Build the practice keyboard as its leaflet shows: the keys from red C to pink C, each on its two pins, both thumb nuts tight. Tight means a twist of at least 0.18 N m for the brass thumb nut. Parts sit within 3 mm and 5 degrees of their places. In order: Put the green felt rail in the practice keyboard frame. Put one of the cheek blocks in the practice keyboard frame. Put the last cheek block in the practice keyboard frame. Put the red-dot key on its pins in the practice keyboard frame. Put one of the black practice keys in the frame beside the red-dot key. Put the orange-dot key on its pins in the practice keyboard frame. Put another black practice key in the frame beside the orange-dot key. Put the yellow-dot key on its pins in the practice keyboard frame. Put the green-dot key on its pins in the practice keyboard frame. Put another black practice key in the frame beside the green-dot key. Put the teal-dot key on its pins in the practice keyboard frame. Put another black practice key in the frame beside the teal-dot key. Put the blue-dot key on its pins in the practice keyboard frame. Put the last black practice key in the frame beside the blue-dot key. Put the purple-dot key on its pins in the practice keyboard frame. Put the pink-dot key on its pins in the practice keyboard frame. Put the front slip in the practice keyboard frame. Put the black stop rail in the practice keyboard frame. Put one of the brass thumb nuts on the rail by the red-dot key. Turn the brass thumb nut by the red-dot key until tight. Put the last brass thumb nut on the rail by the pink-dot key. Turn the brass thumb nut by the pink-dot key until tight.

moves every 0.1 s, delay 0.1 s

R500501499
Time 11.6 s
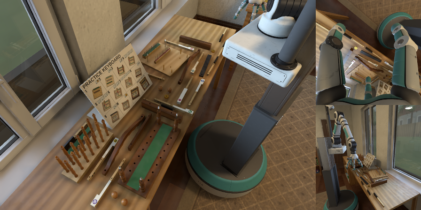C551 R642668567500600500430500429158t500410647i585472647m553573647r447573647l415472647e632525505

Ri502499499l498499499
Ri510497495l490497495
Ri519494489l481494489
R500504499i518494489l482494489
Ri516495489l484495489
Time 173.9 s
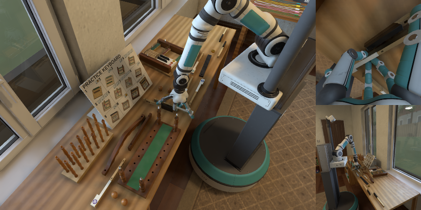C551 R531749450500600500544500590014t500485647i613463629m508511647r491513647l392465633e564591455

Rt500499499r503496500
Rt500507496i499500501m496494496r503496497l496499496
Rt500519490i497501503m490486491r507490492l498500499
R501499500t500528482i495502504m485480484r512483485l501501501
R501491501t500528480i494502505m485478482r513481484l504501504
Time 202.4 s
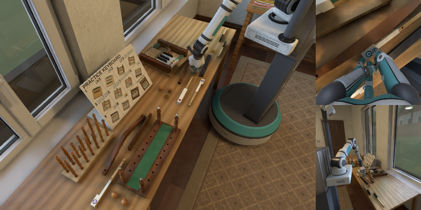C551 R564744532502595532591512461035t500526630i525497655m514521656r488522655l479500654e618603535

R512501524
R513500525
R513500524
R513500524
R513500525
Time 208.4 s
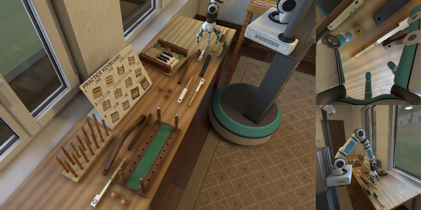C551 R592733598501600500408501540112t500432647i612464629m536550647r464550646l388464630e634579584

Rt500508500m493491500r507490500
Rt500508500m493490500r507490500
Rt500508500m493490500r507490500
Rt500508500m493490500r507490500
Rt500509500m493490500r507490500
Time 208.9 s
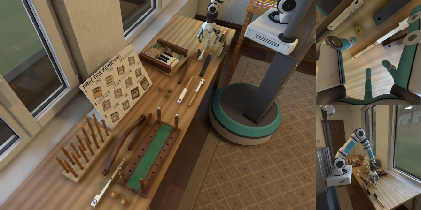C551 R592733598501600500408501540081t500444647i612464629m526537647r474536647l388464630e634579584

Rt500510500m493490500r507490500
Rt500511500m493490500r507490500
Rt500511500m493490500r507490500
Rt500511500m494491500r505494500
Rt500511500m497495500r503496500
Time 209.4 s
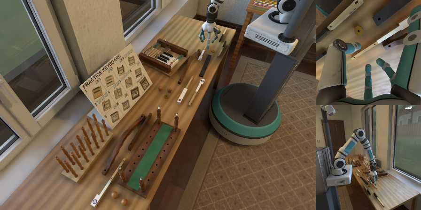C551 R592733598501600500408501540047t500461647i612464629m516523647r484522647l388464630e634579584

Rt500511500m497496500r503497500
Rt500512500
Rt500503499m497496499r502496499
Rt500510495i497501503m493491495r507490495l501500501
R501502500t500502500i501500500m500500499r500499500l499500499
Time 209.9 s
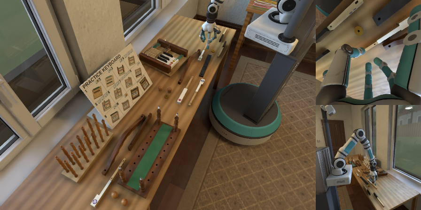C551 R592733598501600500408501540032t500473646i612464629m513518647r487518647l388464630e634579584

R501509500t500502500i500499500m499499499r501499499l499500499
R501517500t500508497i496501503m497495497r504495497l502500501
R501523500t500499501i500500499m502503501r498503501l499499498
R501526500500500501500t500500501i501500499m501501501r499501501l498499498
R501524500t500496503m504506503r496506503l498499498
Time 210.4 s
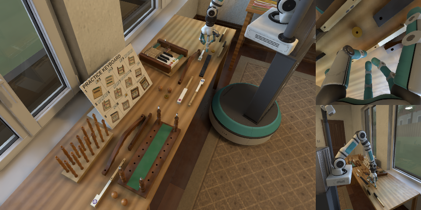C551 R592740598501600500408501540021t500479644i610464631m510514644r490514644l392465633e630584585

R501520500i502499499m501502502r499501502l496499496
R501515500t500503501m498498501r502498501
R501510500t500504500l496499496
R501505501t500505500m497496500r503495500
Rt500505500m497496500r503495500
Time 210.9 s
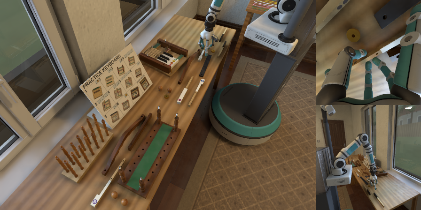C551 R592749598500600500408500540022t500480646i613463629m511515647r489515647l391465633e624591587

R501501500t500505500m497496500r503495500
Rt500505500m497495500r504495500
Rt500505500m497495500r504495500
Rt500505500m497495499r504495499
Rt500501499m499498499r502497498
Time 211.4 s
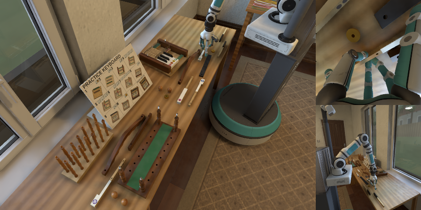C551 R592749598500600500408500540009t500486648i613463629m507510648r493510648l391465633e624591587

Rt500511493i498501501m493491493r507490492l497499498
Rt500521485i496502504m488484487r512483486l501500500
R501499500t500528479i494502505m484480482r516479481l504501503
R501491500i494502505m485481483l506502505
R501480500t500526481i494502505r515479482l506502505
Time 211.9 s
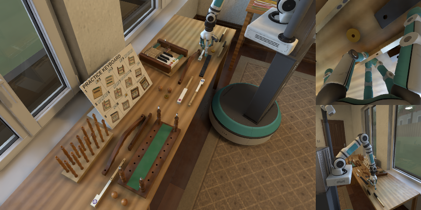C551 R592748598500600500408500540005t500488646i607465634m506508646r494508647l394465635e625590587

R499468500500499500500i494502505m486480483l506502505
R494460498500497500500i494502504l506502504
R481456495500492500500i494502504l505502504
R467457491500485500500i495502503r514479482l503501502
R453468488500478500500i494502504l503501502
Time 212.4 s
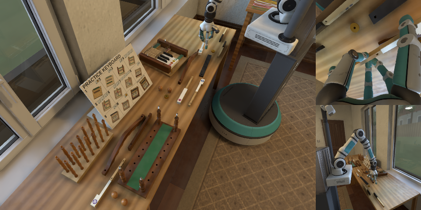C551 R586729597500600500405500532005t500488646i599468640m506508646r494508647l401468640e633579583

R444481485500474499500i494502504l499500500
R440491484499471499500
R440495484499468500500
R440496483499466501500i499500500l499500499
R440496483500466501500l502501501
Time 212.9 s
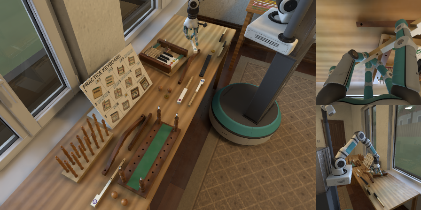C551 R551720588501600499404501473005t500488646i593470644m506508646r494508647l401468640e624588576

R439497483500468501500
R440497484500470501500i498500501l504501502
R445498485499474501500
R450500486499479501500i497501501l504501502
R456504488500484501500i499501500l504501502
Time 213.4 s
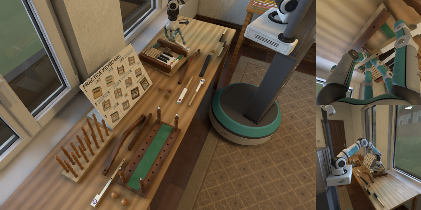C551 R520719579502600499430501428005t500488646i591470645m506508646r495508647l406469643e609609572

R462509490500488501500
R470514492500491501500i499500500l503501501
R482517496
R493516498l502501501
R499509500
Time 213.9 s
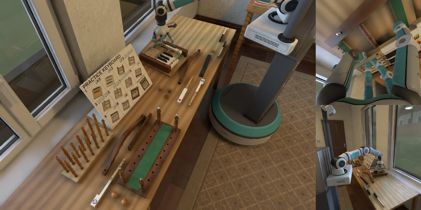C551 R506727576502600500441501419005t500488646i589471645m506508646r495508647l410471645e603632570

R500502500500500501500
hold
hold
R500503497
R499506494
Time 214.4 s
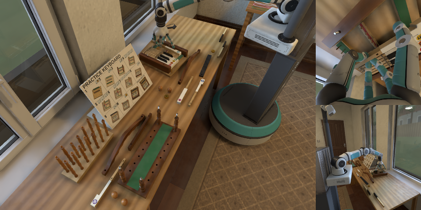C551 R506728575501600500441500419005t500488646i589471645m506508646r495508647l411471645e602633570

hold
Rr513478482
hold
hold
hold
R501501499500499500500
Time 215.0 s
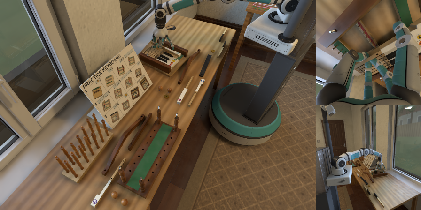C551 R505729574501600500441500419005t500488646i589471645m506508646r494508647l411471645e602635569

hold
R501502499
R501503500
R502505500
R502505500
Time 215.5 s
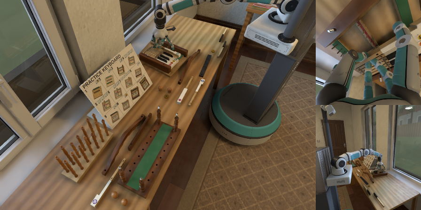C551 R505730574501600500442500419005t500488646i589471645m506508646r494508647l411471645e602637569

R502505500
R501505500
R501505500
R502505500
R502505500
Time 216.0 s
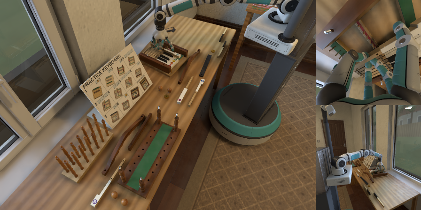C551 R505733574501600500442501419005t500488646i589471645m506508646r494508647l411471645e602639569

R502505500
R502505500
R502505500
R502504500
R502503500
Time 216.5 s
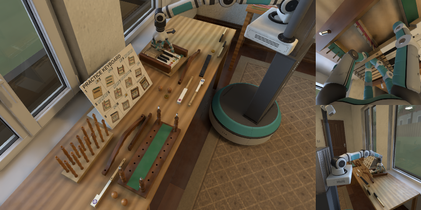C551 R505735574501600500442500419005t500488646i589471645m506508646r495508646l411471645e602640569

R501500500m487480483r512478483
hold
hold
R502500500
hold
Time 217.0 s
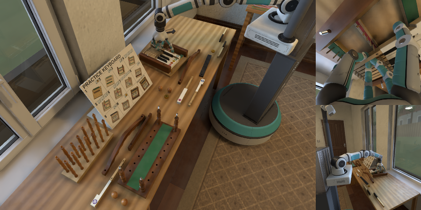C551 R505735574501600500442500419005t500488646i589471645m506508646r495508646l411471645e602641569

hold
Rt500523484m488481485r511480485
Rt500511494m494491494r505490494
Rt500499500m500500501r500500501
Rm500501500r500501500
Rt500500499m500501499
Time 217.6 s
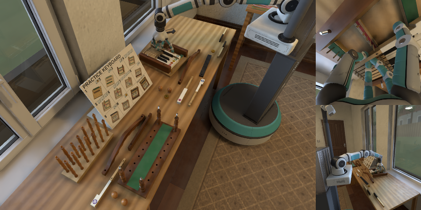C551 R505735574501600500442500419009t500485647i589471645m507509647r494509647l411471645e602641569

Rt500500499m500501499r499501499
Rt500499499m501501499r499502499
Rm501501500r498502500
hold
hold
Rt500501500m500501500r499502500
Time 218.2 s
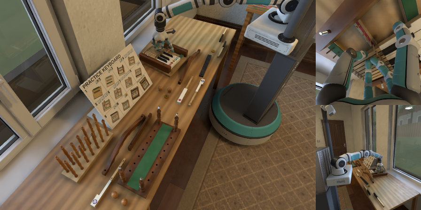C551 R505735574501600500442500419012t500484646i589471645m508510646r493510646l411471645e602641569

Rt500502500
Rt500501500
R502492500t500496500i508498496m504505500r496505500l492497496
R502482501t500492501i516495491m506508501r494507501l487496492
R509477505500501501500t500492501i516495491l484495489
R521480511500503500500i513496491l485495489
R529482516500504500500i510497492l489496491
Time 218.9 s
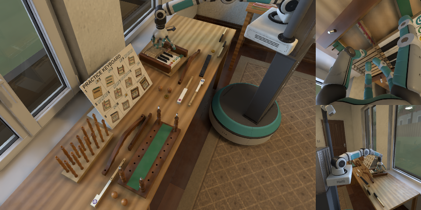C551 R507728575501600500441500419028t500478646i604466637m513518647r487518647l398467637e604627570

R538489521500507500500i507498494l493497494
R545495525500509500500
R551500528500512500500i502499498l498499498
R556504530500515499500
R559505532500517499500l499500499
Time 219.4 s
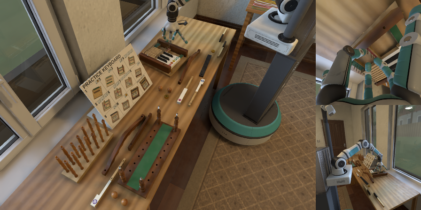C551 R530724588500600500428499431030t500477647i612464630m514519647r486519647l388463630e614601577

R559505533500519500500
R559504533500521500500
R559505532500522499500
R559505531500522499500
R559506532500522499500
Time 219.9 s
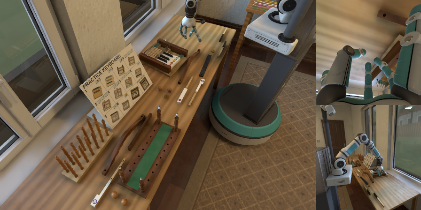C551 R562727606500600499407499463030t500477647i612463630m514519647r486519647l388463629e627587587

R559505532500523499500
R559504532500523499500
R560505532501522500500
R560506533501522500500
R560506533500521499500
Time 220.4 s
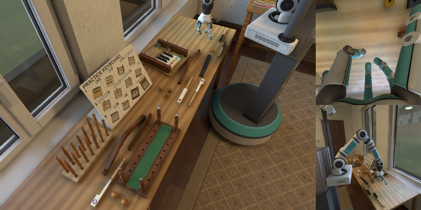C551 R590729621499600499400499500030t500477647i612463629m514519647r486519647l388463629e637581595

R559506533500519499500
R559505533500517499500
R559505533501516499500
R554504530501513500500
R547504526501509500500
